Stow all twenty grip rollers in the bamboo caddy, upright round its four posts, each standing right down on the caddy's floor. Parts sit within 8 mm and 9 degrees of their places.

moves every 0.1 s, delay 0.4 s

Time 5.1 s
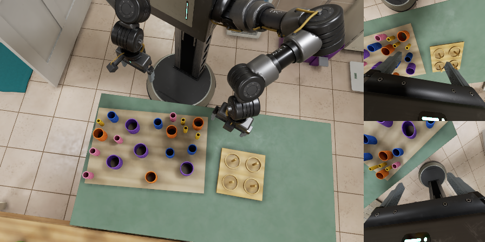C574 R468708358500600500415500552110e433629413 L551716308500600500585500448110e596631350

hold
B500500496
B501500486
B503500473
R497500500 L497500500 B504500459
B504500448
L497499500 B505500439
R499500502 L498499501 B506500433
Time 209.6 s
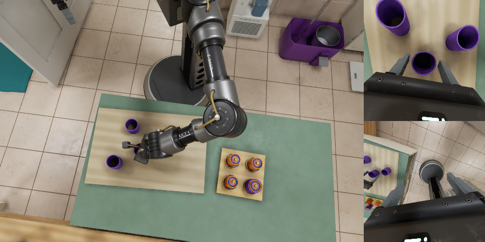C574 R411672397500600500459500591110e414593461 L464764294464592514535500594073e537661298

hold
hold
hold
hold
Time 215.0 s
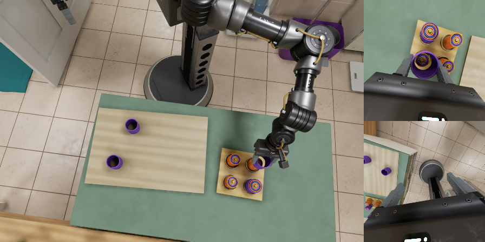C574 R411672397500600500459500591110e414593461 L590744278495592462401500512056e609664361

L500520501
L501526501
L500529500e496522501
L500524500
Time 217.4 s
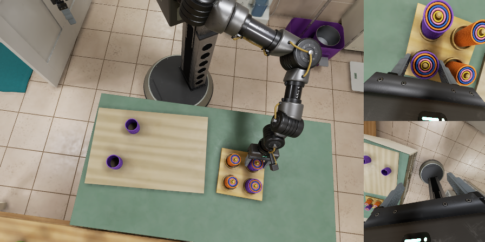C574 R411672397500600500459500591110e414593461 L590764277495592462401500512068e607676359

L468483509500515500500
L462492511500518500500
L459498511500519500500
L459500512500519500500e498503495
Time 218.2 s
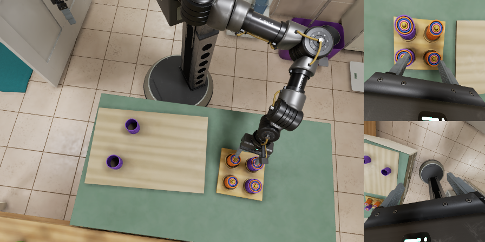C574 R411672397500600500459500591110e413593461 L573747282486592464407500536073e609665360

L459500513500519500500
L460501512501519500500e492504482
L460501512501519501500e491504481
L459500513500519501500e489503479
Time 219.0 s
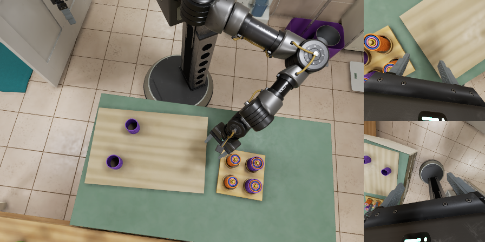C574 R411672397500600500459500591110e414593461 L540748292469592477439500580073e604666349

L461500514500519500500e479503472
L460500513500520500500
L460500513500519500500
L461501513501519500500
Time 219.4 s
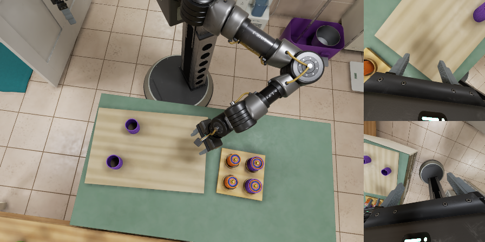C574 R411672397500600500459500591110e414593461 L523748298464592486464500593073e598666339

L461500513501519500500
L461500514500519501500
L461500513500519501500
L461500513500519500500
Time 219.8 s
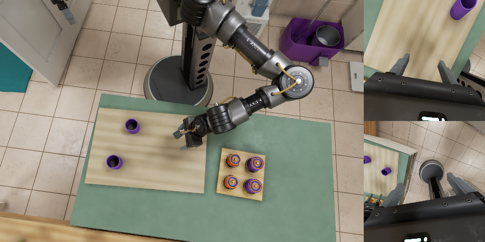C574 R412672397500600500459500591110e414593461 L507748304462592496490500600073e588666327

L461500513500519500500
L461500514500519500500
L462502514500519500500
L462503513500519500500
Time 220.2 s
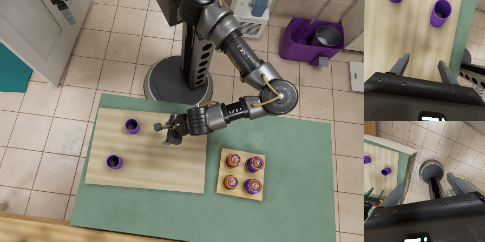C574 R411672397500600500459500591110e414593461 L491748309462592507518500598073e574663314

L463506513500519500500
L464509512500519501500
L467511511500519501500
L472510510500518500500
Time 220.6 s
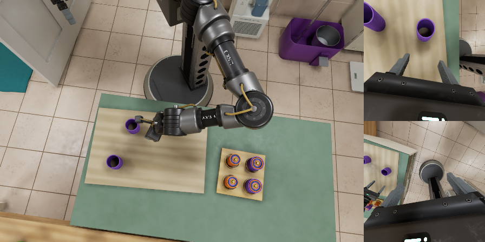C574 R411672397500600500459500591110e414593461 L475749315465592517544500590073e555659303

L479508508500516500500
L486506505500512500500
L493503503500507500500
hold
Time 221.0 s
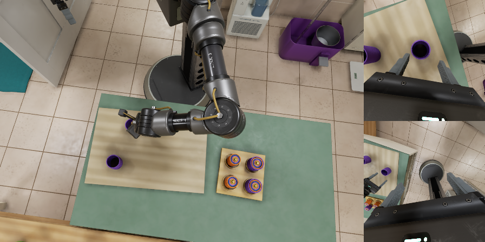C574 R411672397500600500459500591110e414593461 L460752320471592526567500575073e534658297

hold
hold
hold
hold
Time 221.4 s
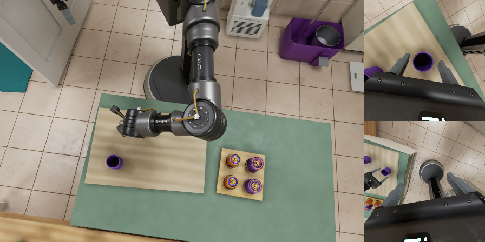C574 R411672397500600500459500591110e414593461 L453755322476592531579500561073e523658296

L500514500
L500527500
L501530500
L500524500
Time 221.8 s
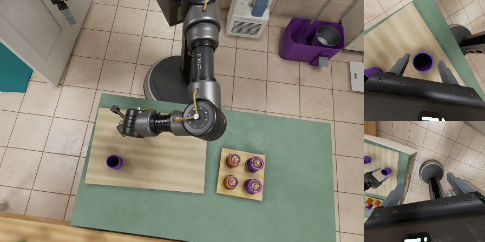C574 R411672397500600500459500591110e414593461 L453755322476592531579500561073e523658296

L500514500
hold
hold
L501499500500500501474
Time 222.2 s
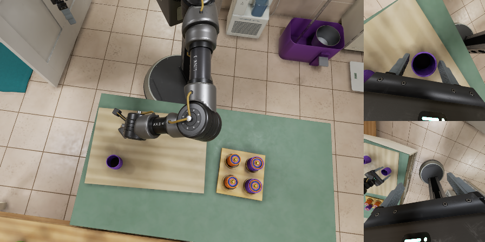C574 R411672397500600500459500591110e414593461 L453765322477592531579499561073e519662296

hold
L500500500500500500500
hold
hold
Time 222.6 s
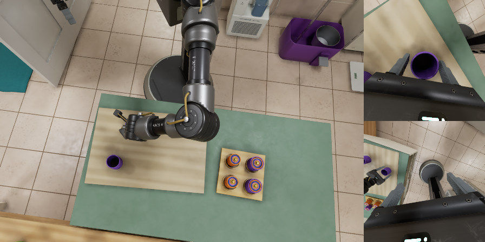C574 R411672397500600500459500591110e414593461 L453767322476592531579500561073e518663296

hold
hold
hold
L500491500
L500480500
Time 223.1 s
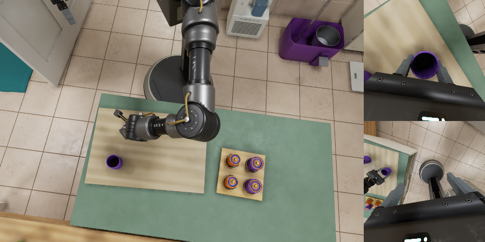C574 R411672397500600500459500591110e414593461 L453767322476592531579500561056e519663296

L500470500e509484499
L501465501500499500500
L503462499500495500500
L508463495500491500500
L518471489501486499500
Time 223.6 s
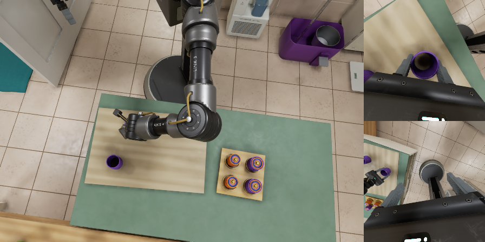C574 R411672397500600500459500591110e414593461 L453763322476592531579500561056e520662296

L527479484501483499500
L533489481500481500500
L535495480500481500500
L536499479500480500500
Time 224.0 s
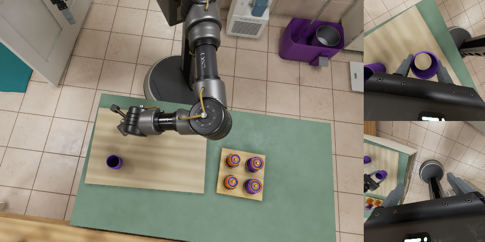C574 R411672397500600500459500591110e414593461 L455749321474592529575501566056e528656296

L536500479500480500500
L536501480500481499500
L536500479500481499500e540511522
L536500479500481500500
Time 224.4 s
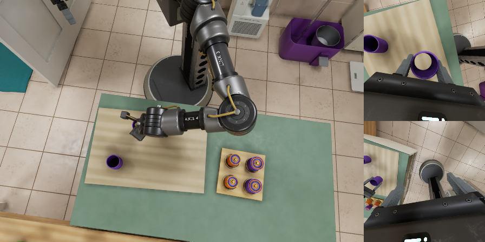C574 R412672397500600500459500591110e414593461 L467743314467592522555500583056e548657300

L536501479500481500500
L537501479500481499500
L536500479499480500500
L536500479499480500500e526508523
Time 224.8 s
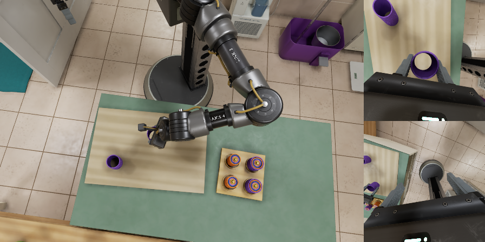C574 R411672397500600500459500591110e414593461 L482743305463592512530499595056e566661308

L536500478500481500500e523508522
L537500479500481500500e520507521
L537501479500481499500
L537501479500480499500
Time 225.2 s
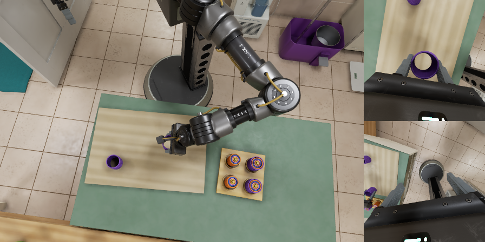C574 R411672397500600500459500591110e414593461 L497743296461592502502499600056e579664318

L537501479500480500500
L537500479499481500500e514503517
L537500479499481500500e512504516
L538500479500480499500e509502512
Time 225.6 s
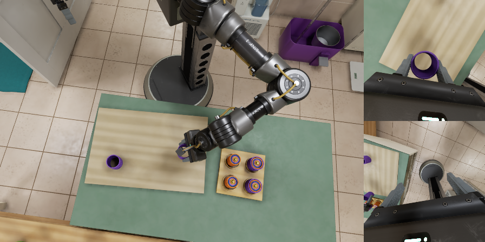C574 R411672397500600500459500591110e413593461 L512743287462592491475499597056e588667327

L538500479500480499500e507502510
L537501479500481499500
L537500479500481500500
L539500480500480500500
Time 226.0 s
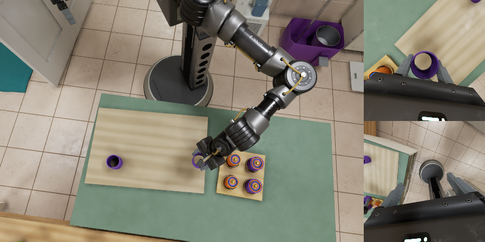C574 R411672397500600500459500591110e414593461 L528743278466592481449499586056e594668333

L538500480499480500500e503502505
L535500482499481499500e501503502
L531500484500481499500e500503501
L524500488500484500500
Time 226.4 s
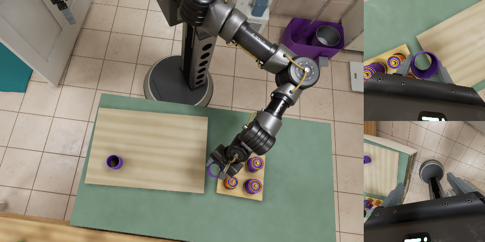C574 R411672397500600500459500591110e414593461 L543744269473592473427499569056e596668337

L516500491500487500500
L508500496
L503499499500497499500
hold
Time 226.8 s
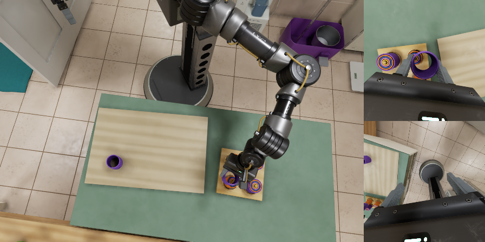C574 R412672397500600500459500591110e413593461 L558744261482592466411499546056e597669338

hold
hold
L499505499499500500500
L499509499498500501500
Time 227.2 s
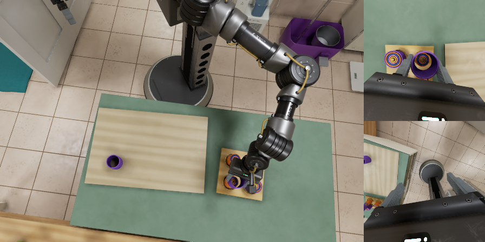C574 R411672397500600500459500591110e413593461 L562744259486592464406500535056e597669338

L499511499
L500511500
L499511500
L500512501
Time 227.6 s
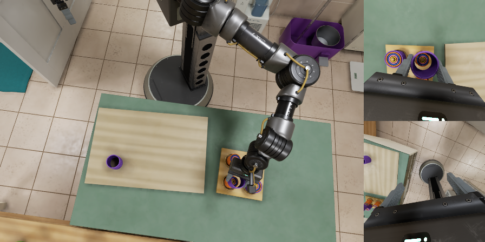C574 R411672397500600500459500591110e414593461 L562744258487592464406500535056e597669338

L500516501
L500520500e497511499
L500526500e496516500
L501529500e495517499
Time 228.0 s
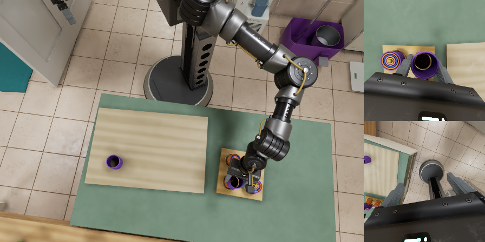C574 R411672397500600500459500591110e414593461 L562749258486592463406500535056e597672338

L501524500
L500516501
hold
L500502501
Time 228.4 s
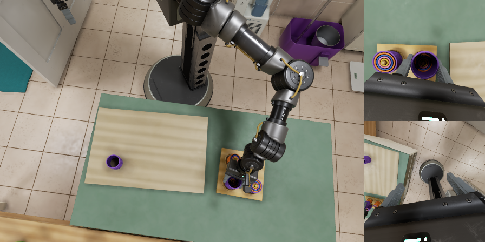C574 R411672397500600500459500591110e414593461 L562758258486592463406500535056e595676338

hold
hold
L500501500500500500500
L500501500500500500514
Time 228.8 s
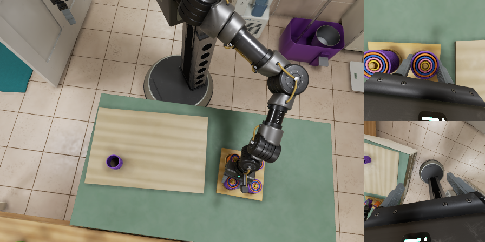C574 R411672397500600500459500591110e414593461 L562765258486592463406500535056e594680338

L500500500500500500511
hold
L500500500
hold
hold
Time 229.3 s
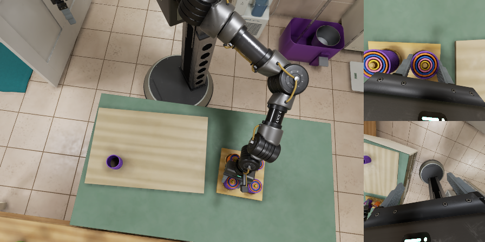C574 R411672397500600500459500591110e414593461 L562765258486592463406500535056e594680337

L500486500
L499472500
L494461501e506482502
L486458503500501500506e503485499
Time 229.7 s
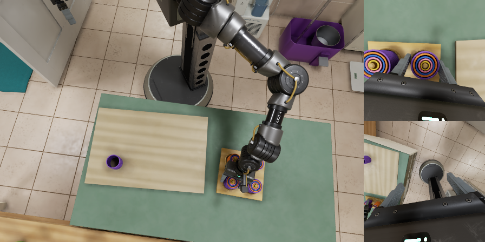C574 R411672397500600500459500591110e414593461 L562765258486592463406500535067e594680337

L468468505500505500500
L450483507500509500500
L440495508500514500500
L438500509501517500500e483499478
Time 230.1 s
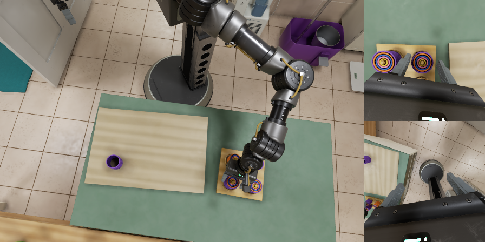C574 R412672397500600500459500591110e414593461 L561753258486592462406500535067e596675338

L439501510501518500500e480501476
L439500510500519500500e478499475
L439500511500519500500e475495473
L440500511500519500500e472492472
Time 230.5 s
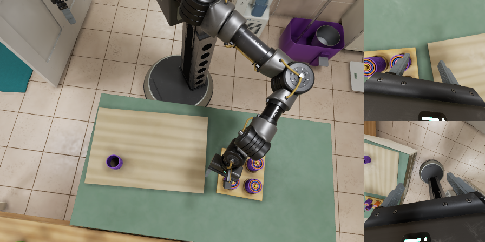C574 R411672397500600500459500591110e414593461 L541747262481592465413500549073e593671333

L439501511501519500500e467491470
L439500510501519500500e465490471
L440500510500518501500e461486471
L441500510500518501500e459479472
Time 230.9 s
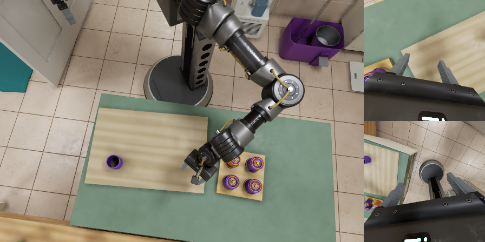C574 R412672397500600500459500591110e414593461 L516747266473592471428501570073e584670323

L441501511500519500500e453478472
L441500511500519500500
L440500512500519500500
L441501511501519500500
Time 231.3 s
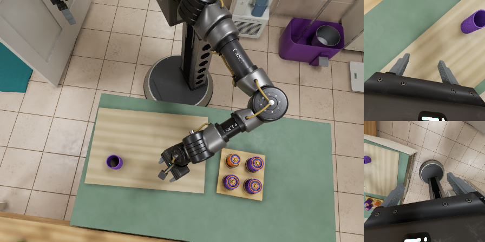C574 R411672397500600500459500591110e414593461 L491748270466592480449500586073e569666311

L441504511501519500500
L443508511500518501500
L448511510500518501500
L456513508500518500500
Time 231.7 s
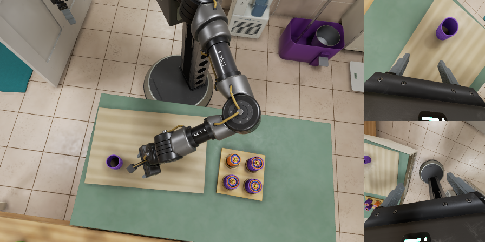C574 R411672397500600500459500591110e414593461 L467748275463592490474500597073e549658301

L467511507500516500500
L478509505500512500500
L489504502500506501500
L497501501
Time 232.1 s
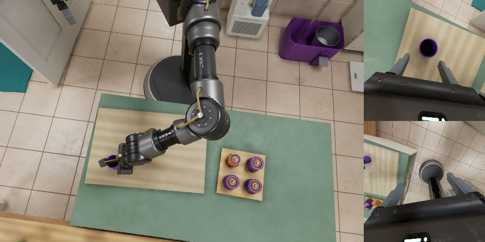C574 R411672397500600500459500591110e414593461 L444752279461592501500499600073e525656296

hold
L501499501499500500500
hold
L500500500
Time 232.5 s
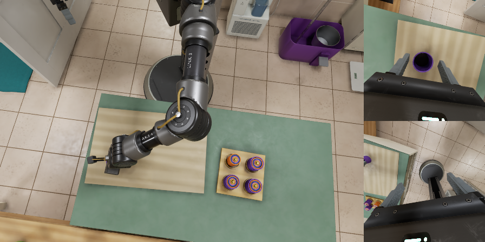C574 R411672397500600500459500591110e414593461 L436756281462592507515499599073e512657296

L500507500
L500520500
L500528500e492519501
L500527500e492519501
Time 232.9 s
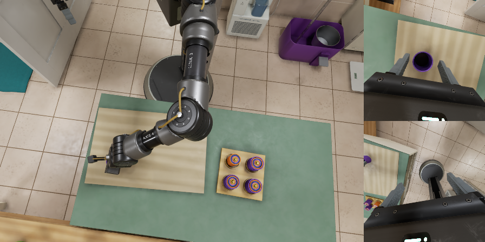C574 R411672397500600500459500591110e414593461 L436755281461592506515500599073e512657296

L500519500e495514501
hold
hold
hold
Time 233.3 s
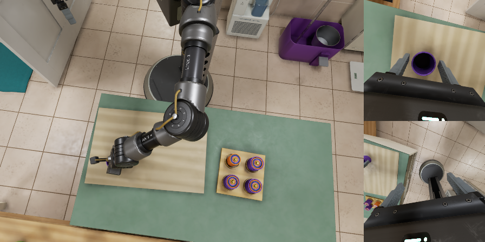C574 R411672397500600500459500591110e414593461 L436764281462592506515500599073e510661296

L501500500500500500473
L500500500
L500500500
hold
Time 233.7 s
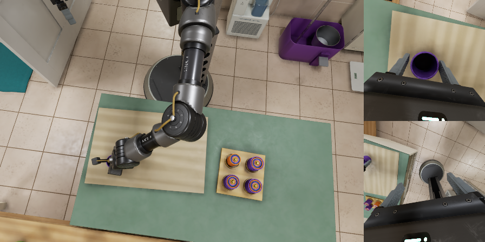C574 R411672397500600500459500591110e414593461 L436767281461592506515500599073e509665297

hold
hold
hold
hold
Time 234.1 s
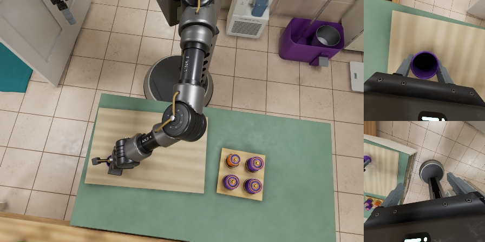C574 R411672397500600500459500591110e414593461 L436767281461592506515500599056e509665297

L500487500
L500473500
L501459500
L505454501
L519456501500497500500
L534466501501493500500
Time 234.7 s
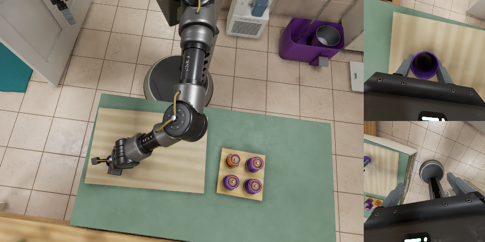C574 R411672397500600500459500591110e414593461 L436764281461592506515500599056e510664297

L548480501501489500500
L555491501501487500500
L558498501500486499500
L557500501500485499500
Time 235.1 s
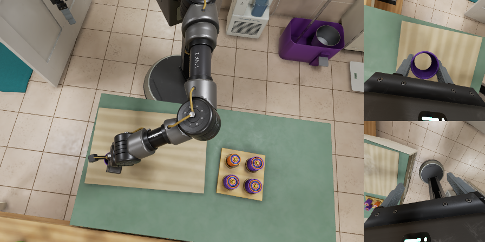C574 R411672397500600500459500591110e414593461 L441746281461592504512500599056e519656296

L557501501500485500500
L557501502500486500500e554512524
L557501501500486500500e552515527
L557501501501485500500
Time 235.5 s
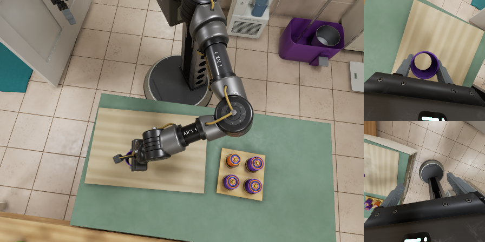C574 R412672397500600500459500591110e414593461 L463743281461592497493500600056e543657299

L558501501501485500500
L559501501500485499500
L557501502500486499500e541507536
L557501502500486499500e537508537
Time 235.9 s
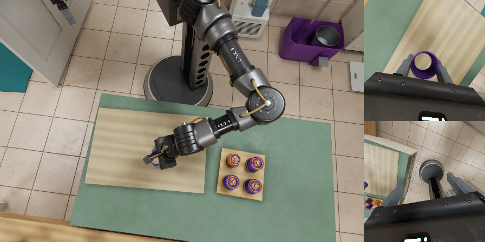C574 R411672397500600500459500591110e414593461 L487743281462592489472500596056e565661308

L557500501500486500500e534505538
L558500501500485500500e531504539
L558501501500485500500e528503539
L558501501500485500500e524501537
